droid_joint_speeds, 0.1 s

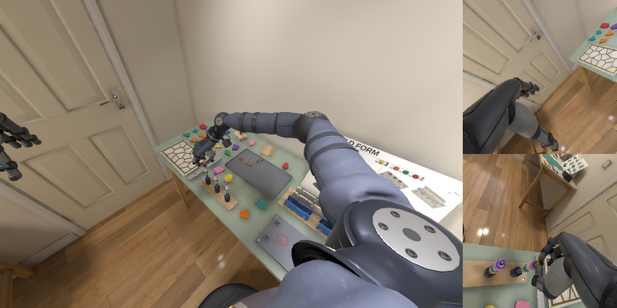R joints 82 42 -97 75 118 -54 -59, 594 -183 147, 0 -2 -100, 20 98 -2, 2, tips 17 34 106, 19 58 108, 7 44 66, -10 41 59, -21 40 53. L joints 77 37 -36 106 55 -115 43, 549 216 439, 0 0 -100, -100 0 0, 96, tips 15 12 123, 21 -106 124, 4 -106 125, -13 -107 122, -28 -104 102. Torso joints 751. Base. Head -31 44. Camera 121 -42 667, 62 -37 -69, -51 -86 0

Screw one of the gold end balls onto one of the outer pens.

[0.49, 0.19, -0.73, 0.66, -0.85, 0.93, 2.09, 1.00, 0.000, 0.000, 0.000, 0.000, 0.000, 0.000, 0.000, 0.000, 0.000, -0.004, 0.010, -0.008, -0.004, 0.012, -0.009, 0.04, -0.01, 0.00, -0.03, 0.01, -0.02, -0.01, 0.00, 0.000, 0.000, 0.000, 0.000, 0.000, 0.000, 0.000, 0.000, 0.000, 0.000, 0.000, 0.000, 0.000, 0.000, 0.000, -0.016, 0.000, 0.000, 0.00, 0.00, 0.00]
